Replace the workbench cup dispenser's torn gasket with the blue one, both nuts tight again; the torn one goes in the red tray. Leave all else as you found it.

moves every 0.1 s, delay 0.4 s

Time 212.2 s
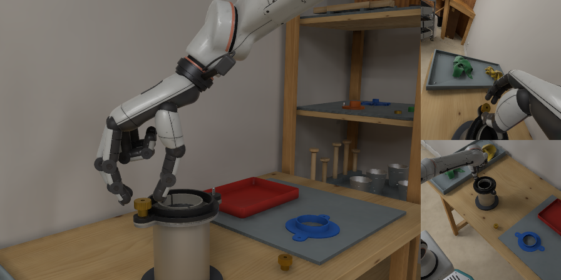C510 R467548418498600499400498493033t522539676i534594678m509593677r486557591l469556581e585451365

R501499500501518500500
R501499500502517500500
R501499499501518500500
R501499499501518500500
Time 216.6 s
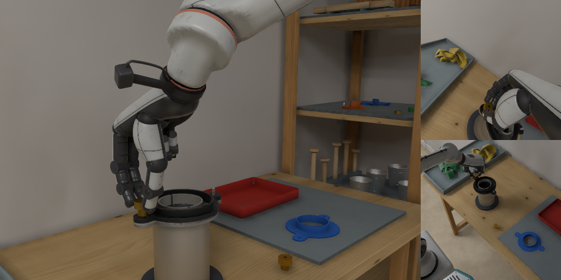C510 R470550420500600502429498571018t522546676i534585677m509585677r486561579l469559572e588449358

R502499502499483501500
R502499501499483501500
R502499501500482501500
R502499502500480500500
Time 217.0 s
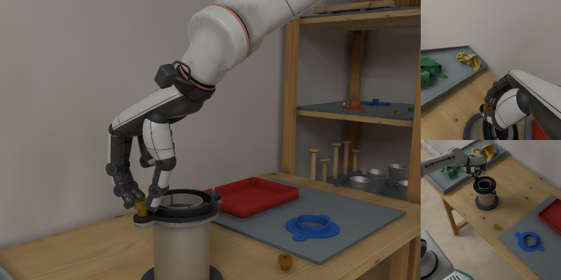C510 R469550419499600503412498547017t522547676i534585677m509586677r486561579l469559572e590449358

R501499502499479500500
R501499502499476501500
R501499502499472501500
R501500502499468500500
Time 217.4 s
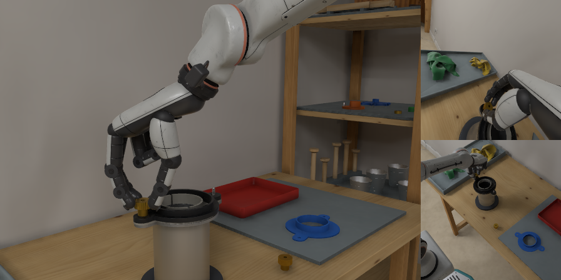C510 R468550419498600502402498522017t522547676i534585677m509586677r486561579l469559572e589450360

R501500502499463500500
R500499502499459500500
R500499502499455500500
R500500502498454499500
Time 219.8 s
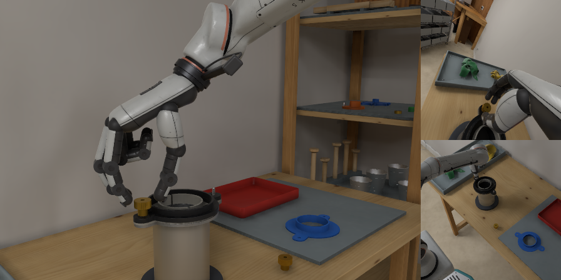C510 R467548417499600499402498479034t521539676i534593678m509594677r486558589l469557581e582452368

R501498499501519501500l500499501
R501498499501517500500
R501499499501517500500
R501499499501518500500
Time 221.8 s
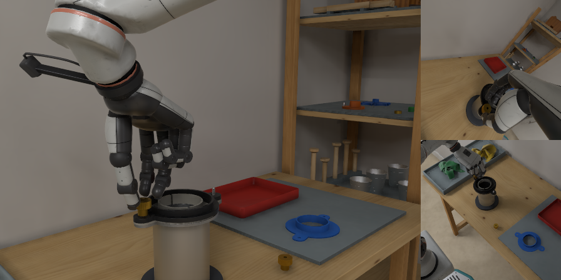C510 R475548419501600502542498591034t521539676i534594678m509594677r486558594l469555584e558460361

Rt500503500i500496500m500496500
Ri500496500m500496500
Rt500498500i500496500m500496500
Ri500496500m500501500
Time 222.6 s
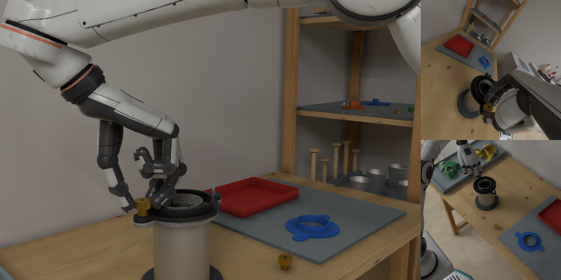C510 R476550416503600500586497552023t521542676i534585678m509586678r486558594l469555584e542474368

R502498500500466501500t501511498i499495499m499494498r500500496
R502497500500459501500t500514496i499493498m500494497r500500496l501501496
R502497499501455501500t500517495i499493497m500493497r499500496l501501497
R502498500501454501500t500519494i498491497m500492497r499500496l501501497
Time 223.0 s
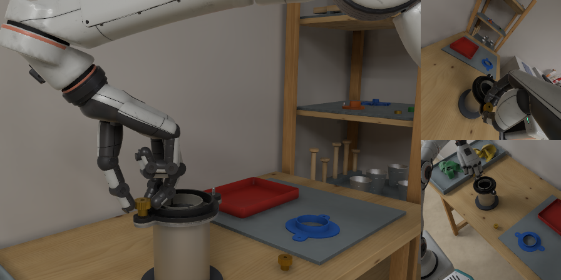C510 R476550416504600500579497562020t522543676i534584677m509585678r486558593l470556583e543472367

R502498500501455501500t500522493i498491497m500491496r500501496l500501497
R502497500500455502500t500522493i498490497r500501496l500501497
R502497500500455502500r500501496l500501497
R502497500500458502500m499491496r500501496l500501497
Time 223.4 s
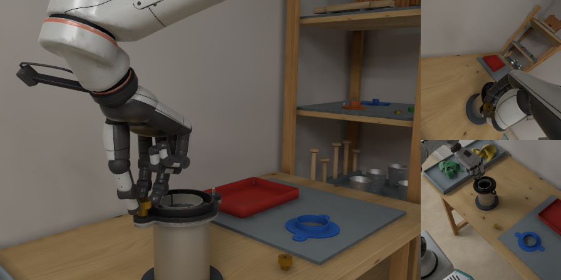C510 R475551419503600501529498596018t523544676i534583677m509584677r486557587l470557578e559460361

R502498500500461502500
R502498500500466502500t499522493r499502498
R503498501500472502500
R503498501500477502500
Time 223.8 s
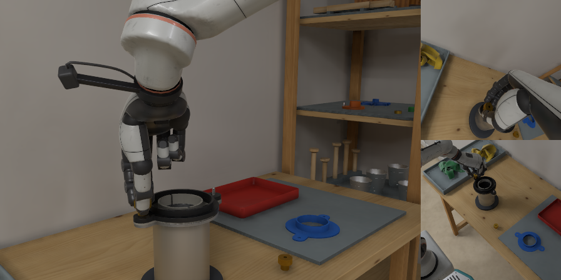C510 R472550420502600502463499593018t523545676i534583678m509584677r486558582l470559574e578452358

R503498501500480501500
R502498501500482501500
R502498501499482501500
R502498501499483501500
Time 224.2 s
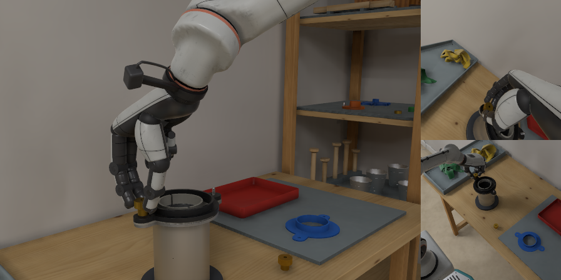C510 R470550420500600502424498565018t523545676i534583678m508584677r486560580l469559572e588450358

R502498501500483501500
R502498501500482501500
R502498502499482501500
R502498502499480500500t498521494i498489496r500501499
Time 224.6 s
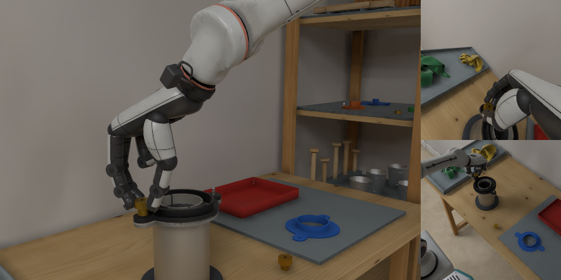C510 R469550419499600502409498542018t522545676i534584678m508584677r486560580l469559572e590449358

R502498502499478500500
R501498502499474501500
R501498502499471501500
R501498502499467501500
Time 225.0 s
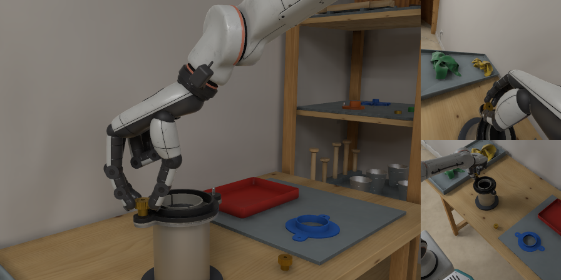C510 R468550419498600502401498517017t522545676i534584678m508585677r486560580l469559572e589450361

R501498502499462500500
R501498502499458500500
R501499502499455500500t502524492i498487496m500487495
R500499501499453500500
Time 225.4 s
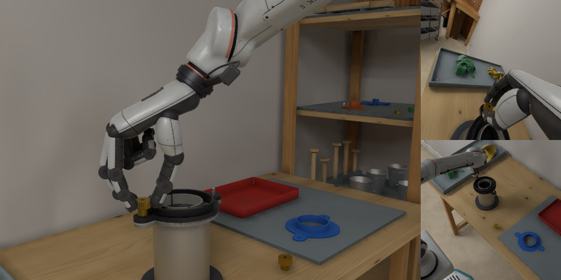C510 R467550417498600501403498476018t522545676i534583678m508585677r486561579l469559572e583451367

R500499501498454499500
R500499501498459498500
R501499501499467498500
R501499500499477499500t500513496i498493497m500493497
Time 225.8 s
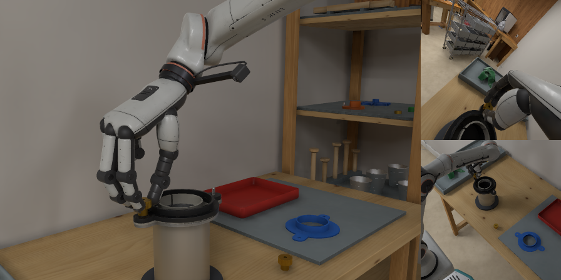C510 R467550414496600500437498423015t521547676i534583678m509584677r486561579l469559572e571458379

R501499500499489499500t500501500i500499500m500499500
R501497500500502498500t500499500i500501500m500501500
R502494500500515499500i500501500m500501500
R502493500500527500500t500499499i500502499m500502499
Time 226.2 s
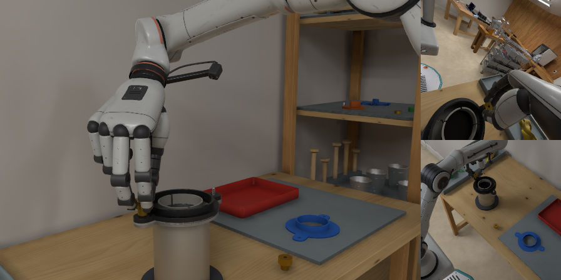C510 R468550412497600498487497401017t522546676i535583678m509584678r486561579l469559572e555471389

R503493500500537500500t500499499m500502499
R502494499500543501500t500493500i499510500m500508499r500499502l501498503
R502496499501546502500t499495500i499508500m500507500r500497509l501496504
R503497500501547502500t499498500r500499507l500498507
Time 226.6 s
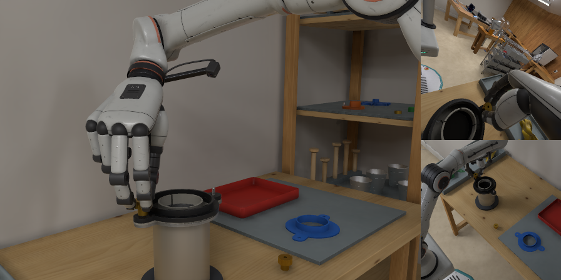C510 R468549412499600497478497403022t522543677i535585678m509586678r486561579l469559572e555472389

R503498500501545502500t499501500r500499504l500499505
R502498500501542502500r500500503
R501498499502536502500l500500502
R502498499502531501500r500500503l501500502
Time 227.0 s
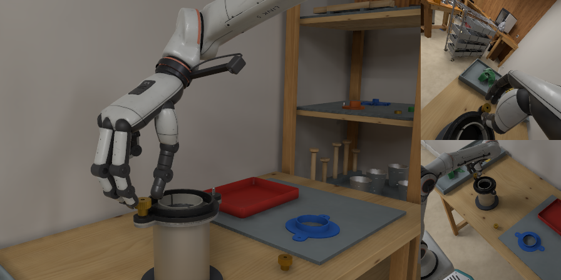C510 R467548415499600498424498435035t522538676i534594678m509594677r486558585l470556576e569459380

R502498499502528501500r500500503l501500502
R502498500502525501500r500500503l501500503
R501498499502522500500
R501499499502520500500r500499502l500500502
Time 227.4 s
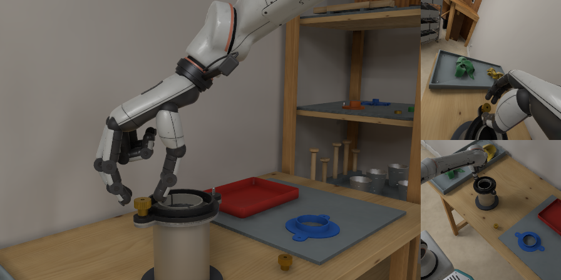C510 R467548418498600499401498488034t521539676i534594678m509594677r486559589l469556581e583452367

R501499499501518500500
R501499499501518500500r500499501
R500499500501518500500
R500498499501518500500
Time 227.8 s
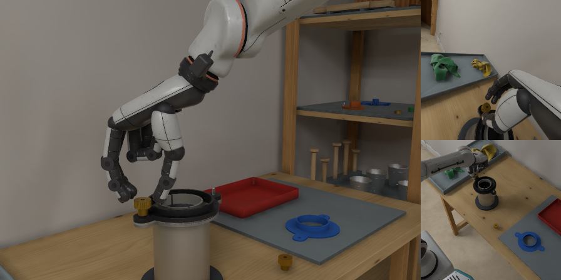C510 R468548419498600501403498525034t521539676i534594678m509594677r486558592l470556584e589450360

R501498499501518500500
R501499500501520499500
R501499500501523499500
R501499500501527499500
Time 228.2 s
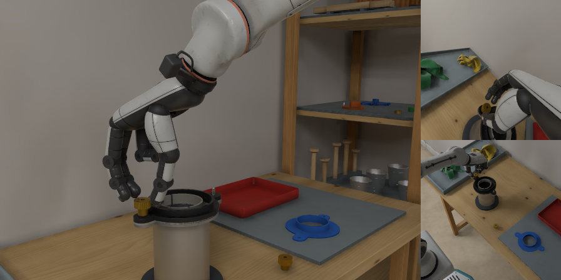C510 R469548420498600501414498550034t521539676i534594678m509594677r486557594l470555585e591449358

R501499500501533499500
R500499500501538499500
R500499500501542499500
R500500500501545498500
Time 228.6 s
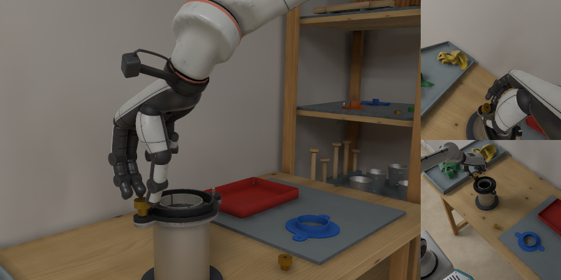C510 R471547420499600501434498575034t521539676i534594678m509594677r486557594l470555585e590449357

R500502500501546498500
R499505500500547498500
R500506500500547498500
R501506500499547498500
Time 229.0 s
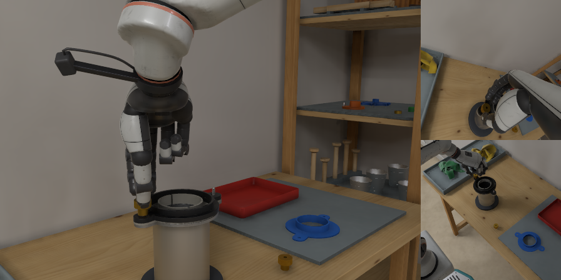C510 R474547420499600502486498599034t521539676i534594678m509594677r486557594l470555585e579452358

R501505500499542499500t500503500i499496500m500496500
R501504500499534499500
R502502500499523499500t500503500i500496500m500496500
R502501500499511499500t500503500i500496500m500496500
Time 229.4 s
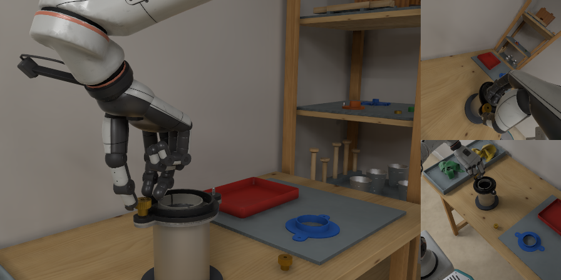C510 R476549418501600502554498584034t521539676i534594678m509594677r486557594l470555585e557461362

Ri500496500m500496500
Rt500498500i500496500m500496500
Ri500496500m500496500
Ri500496500m500495500
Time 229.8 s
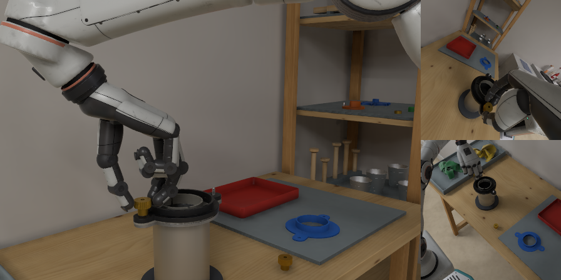C510 R476550416502600501585498552026t521542676i534590678m509590678r486557594l470555585e543473368

Ri500496500m500501500
Rt501508499i499497499m500497498r500500499l500500499
R501500499500495500500t502517496i498494497m499493496r500500496l501500496
R501499499500485500500t502518496i498493497m499491497r500500496l501501496
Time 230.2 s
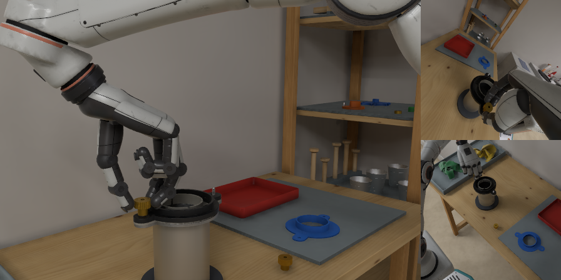C510 R476550416503600500586498552023t521541676i534585678m509585678r486557594l470555585e542474368

R501498499500474500500t501514496m500493497r500500496l501501496
R502498499500464501500t500517495i499490497m500491497r500500496l501501496
R502498499500457501500t500519494i499489496m500490496r500501496
R502498499500455501500t501522493i498488496m499489495r500501496l500501497
R502498499501455501500r500501496l500501497
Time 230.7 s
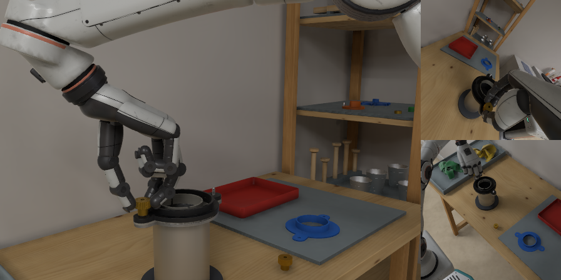C510 R476550416503600500580497560019t522544676i533584678m508584677r486557590l470556581e544472367

R502498499501454501500r500501496l500501497
R502498499500454502500m500490496r499501496l500501497
R502498499500456502500
R502498499500459502500t500521493r499502498l500501498
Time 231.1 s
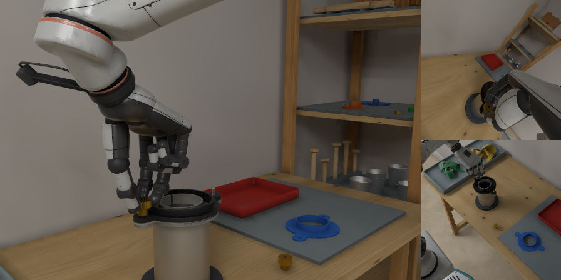C510 R475550419503600501532498595018t522544676i534583677m509583677r486558585l470557577e560459361

R502499499500462502500
R502499500500468502500
R502499500500473501500
R502499500499478501500
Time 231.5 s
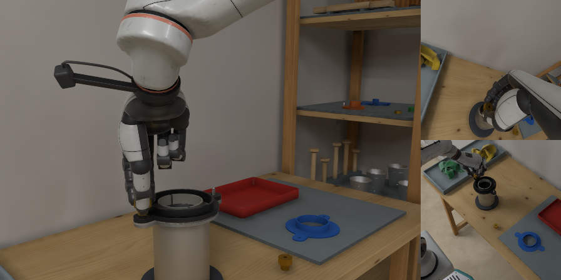C510 R472550420502600502466498594017t522545676i533584677m508583677r486559581l469559573e579451358

R502499500499480501500
R502499500499482501500
R502499500499483501500
R502499500499483501500
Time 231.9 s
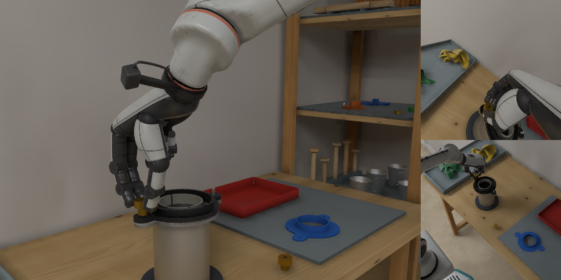C510 R470550420500600503425498566017t521545676i533583677m508584677r485560580l469559572e589449358

R502499500500483501500
R502499500500483501500
R502500500499481501500
R502500501499479500500
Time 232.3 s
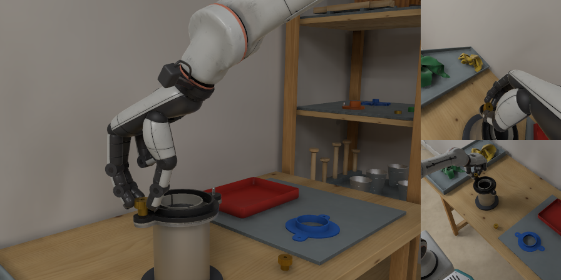C510 R469550419499600502410498543017t521545676i533583677m508584677r485560580l469559572e590449359

R501499500499477500500
R501499500499474501500
R501499501498470501500
R501499501498465500500
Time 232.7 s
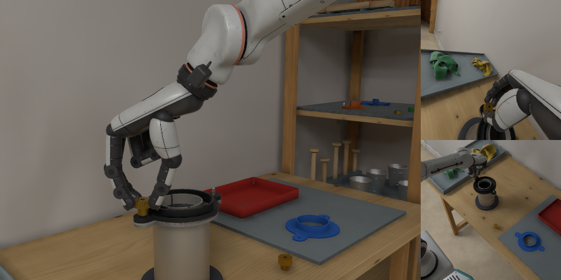C510 R468550419498600503402498518017t521545676i533583677m508584677r485560580l469559572e589450361

R501499501499460500500
R501499501499457500500
R501499501499454499500
R501499501498454499500
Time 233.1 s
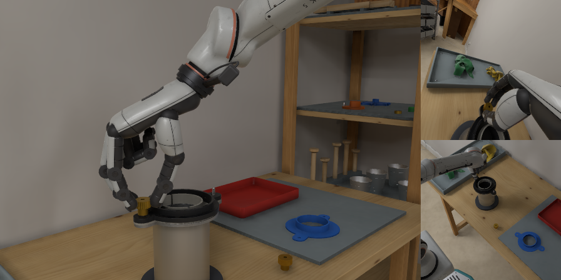C510 R467550417497600502402497479017t521545676i533583677m508584677r485560580l469559572e583452367

R501499501498455499500
R500499501499461499500
R500499501499469498500t501519495i498490497r500501500
R500498500499481498500t500509498i499496499m500495498
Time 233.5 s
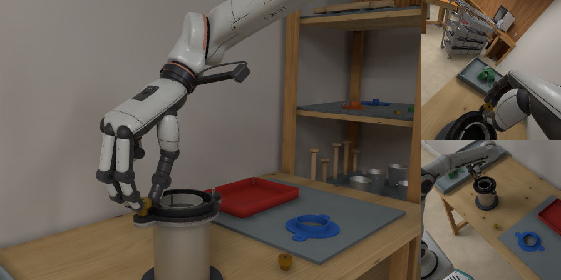C510 R467550414496600500434498425017t521545676i533583677m508584677r485560580l469559572e569459380

Rt500499500i500500499m500501500r500499500
R501496500500506499500i500501500r500499500
R501494501500519499500t499499500i500501500m500502500
R502493501500530500500t499499500i500502500m500502500
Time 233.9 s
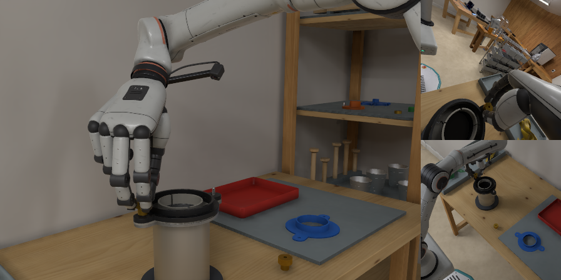C510 R469550412497600498486497401018t521545676i534583678m508584678r486560580l469559572e555471389

R503494500500539501500t500497500i500503500m500504500
R503494499500545501500t500495500i500508500m500507500r500499506l501498505
R502496499501547501500t500497500r500499505l500498505
R502498500501546502500i500504500m500504500r500498510l501497508
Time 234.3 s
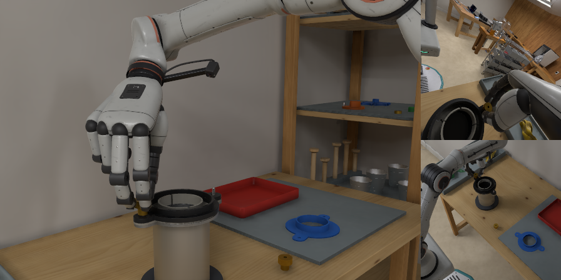C510 R468549412499600498480497402022t521543676i534586678m508586678r486560580l469559572e555471389

R502498499501543502500l500499505
R503498499502540502500r500499506l500501504
R502498499502535502500r500500503l501500502
R502499499502531501500r500500502l501499503
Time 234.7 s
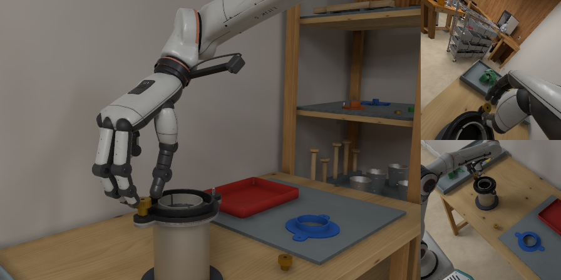C510 R467548415499600498426498433033t521538676i534593678m509592678r486559584l469557576e571458379

R502499500502527500500l501499502
R501499499502524501500r500500501
R501498499502522501500
R501498499501519500500l500500501
